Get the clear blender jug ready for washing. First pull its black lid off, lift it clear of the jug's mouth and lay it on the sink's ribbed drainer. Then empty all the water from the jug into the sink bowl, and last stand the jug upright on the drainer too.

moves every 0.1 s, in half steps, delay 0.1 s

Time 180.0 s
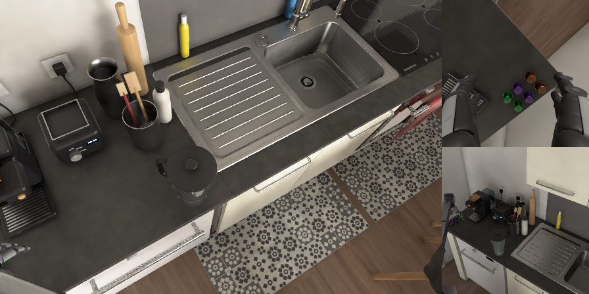C563 R380725265500600500476500403126t518426647i518574647m482574647r482426647e403663257

hold
R508500504500504502500t500502501i500497501m500497501r500503501
R523500509502508506500t500508503i500488504m500488504r500512504
R543498513505512514500t500504500i500496500m500496500r500504500
R561496520507520518500t500503499i500498499m500498499r500502499
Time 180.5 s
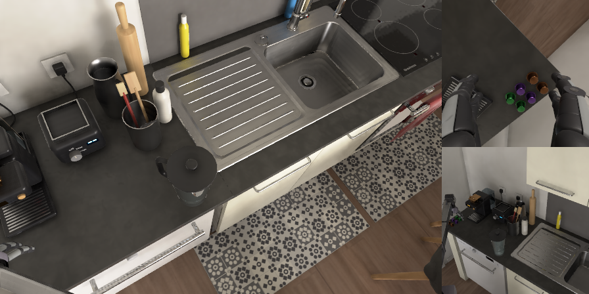C563 R383725266497600501472500404121t518431649i518567649m482567649r482433649e407663257

R572494526509524519500t500505498i500500498m500500498r500500498
R574494528511524521500t500502499i500498499m500498499r500502499
R576492525513526521500t500506499i500493499m500493499r500507499
R576488525513526521500i500496499m500496499r500504499
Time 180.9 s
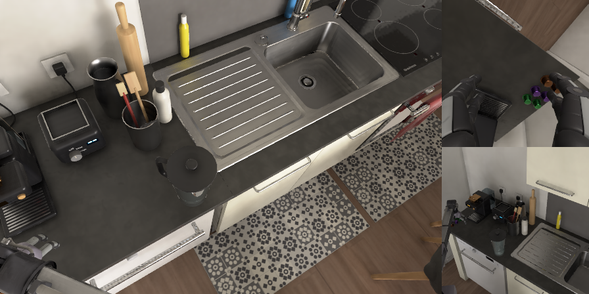C563 R398723272482598510455501411114t518435647i518565647m482565647r482435647e429663257

R574486526513526521500t500508500i500493500m500493500r500507500
R574484526515526519500t500508500i500495500m500495500r500505500
R574480526517526519500t500508500i500495500m500495500r500505500
R572478526517524519500t500506500i500495500m500495500r500505500
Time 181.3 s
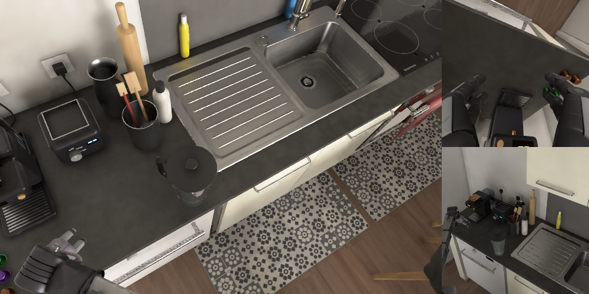C563 R416719279470591528436502423095t518446646i518557647m482557647r482443647e458663252

R574478526517524517500t500505500i500495500m500495500r500505500
R572476524517526515500t500499500i500495500m500495500r500505500
R569472522519526515500t500503500i500495500m500495500r500505500
R570470524521524515500t500501500i500495500m500495500r500505500
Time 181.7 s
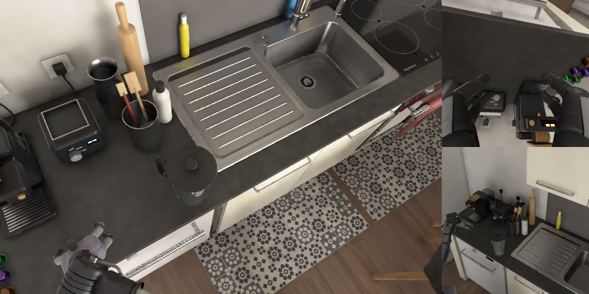C563 R432714285466582546422502437086t518449646i518551647m482551647r482449647e476663247

R567470522519524513500t500502500i500495500m500495500r500505500
R567468522519524513500t500502500i500495500m500495500r500505500
R566466524521524511500t500503500i500495500m500495500r500505500
R564468524521524509500t500503500i500496500m500496500r500504500
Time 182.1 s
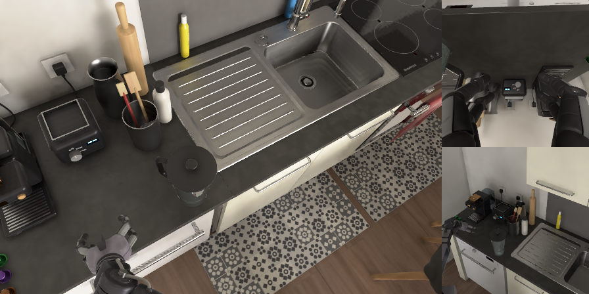C563 R445708290467572561413502450078t518452646i518546647m482546647r482454647e487663243

R566466524521526509500t500503500i500496500m500496500r500504500
R566466526519526509500t500503500
R564468528518524507500t500504500i500498500m500498500r500502500
R564468532518526505500t500502500i500497500m500497500r500503500
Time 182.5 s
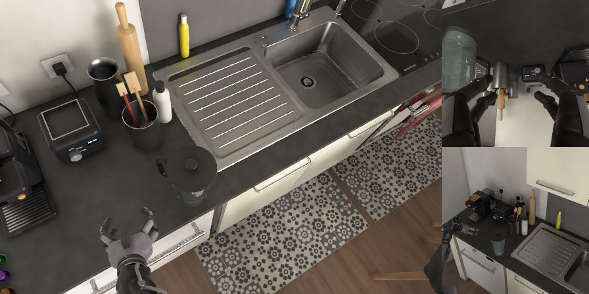C563 R462699297477559578405501470070t518456646i518542647m482542647r482458647e499663239

R562470532516526505500t500508500i500488499m500488499r500512499
R560472532516526503500t500502500i500499500m500499500r500501500
R562472534516526503500i500503500m500503500r500497500
R564474536514528501500
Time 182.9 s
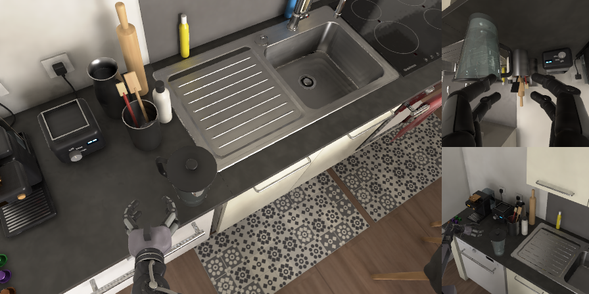C563 R476693305491548587401501490062t518460646i518538647m482538647r482462647e504663240

R564474536514528501500i500503500m500503500r500497500
R558474533514526501500
R550478525512522499500
R539484520508516500500
